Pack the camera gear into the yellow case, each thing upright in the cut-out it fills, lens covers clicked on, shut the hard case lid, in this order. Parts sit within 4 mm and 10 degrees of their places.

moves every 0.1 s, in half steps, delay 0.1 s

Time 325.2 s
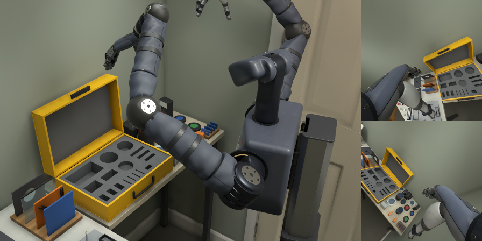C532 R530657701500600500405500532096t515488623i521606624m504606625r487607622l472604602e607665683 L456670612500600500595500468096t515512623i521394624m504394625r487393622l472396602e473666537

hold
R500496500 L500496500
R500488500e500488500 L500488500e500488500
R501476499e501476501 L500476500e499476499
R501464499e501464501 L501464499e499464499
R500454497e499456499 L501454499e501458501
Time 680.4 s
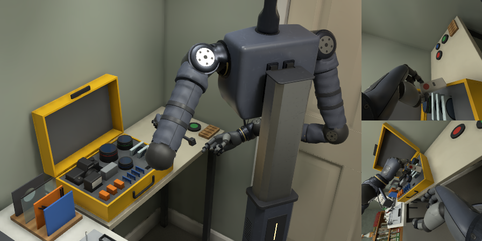C532 R531777652438509422433547558035t515512624i515581625m507544574r490541566l479539559e644742635 L477775673447577535475525406014t516473624i515433626m507455562r490457556l478458551e484717559

L497500443496520530500
L492502443496522530500
L486506443496520530500
L482510445497520528500
L480514449496518524500e661516498
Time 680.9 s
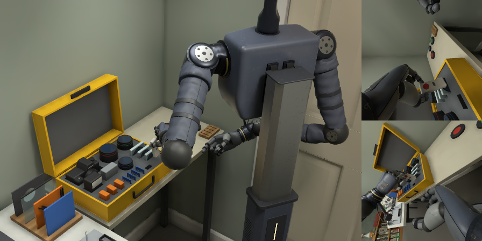C532 R531777652438509422433547558035t515512624i515581625m507544574r490541566l479539559e644742635 L475774659435562544452511413014t516473624i515433626m507455562r490457556l478458551e499708547

L485516456494514520500t502484495i502517495e616516515
L490514473497510514500t502485496i502515496e566512516
L492514483500506508500e538510513
L494510491
L499506499
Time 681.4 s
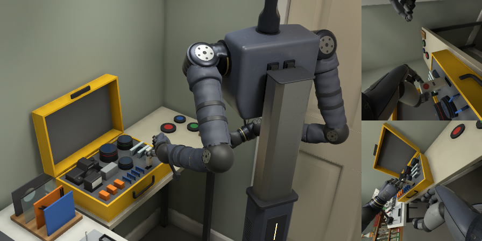C532 R531777652438509422433547558035t515512624i515581625m507544574r490541566l479539559e644742635 L472778649431552550441500419014t517473624i515433626m507455562r490457556l478458551e527711549

hold
L501500501499500501500
L500500500
hold
hold
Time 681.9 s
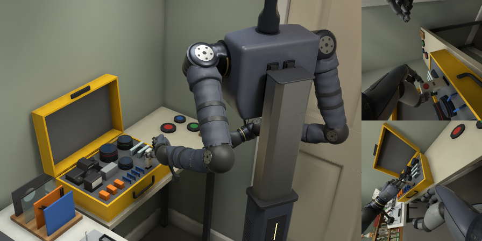C532 R531777652438509422433547558035t515512624i515581625m507544574r490541566l479539559e644742635 L471779649431552550441499419014t517473624i515433626m507455562r490457556l478458551e527712549

L500500500500502500500
L499502499499506499500
L499506499
L499510499
L500512500
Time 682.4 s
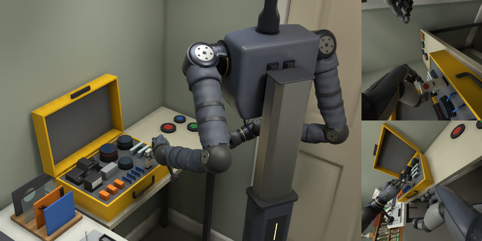C532 R531777652438509422433547558035t515512624i515581625m507544574r490541566l479539559e644742635 L471779648433553552439499421014t517473624i515433626m507455562r490457556l478458551e526712549

L501510501
L501510501
L500512500
L500512500
L500512500
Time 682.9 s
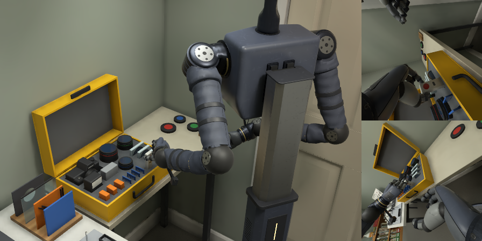C532 R531777652438509422433547558035t515512624i515581625m507544574r490541566l479539559e644742635 L471783648433553552439499421014t517473624i515433626m507455562r490457556l478458551e527714551

L500512500
L500510500
L500510500t500486496
L501512499
L500512500
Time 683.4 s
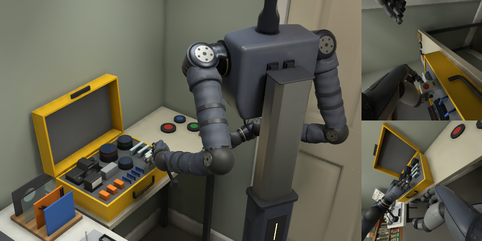C532 R531777652438509422433547558035t515512624i515581625m507544574r490541566l479539559e644742635 L471786649433553552439499421014t517473624i515433626m507455562r490457556l478458551e528716553

L500510500
L500510500
L500512500
L500512500
L500512500
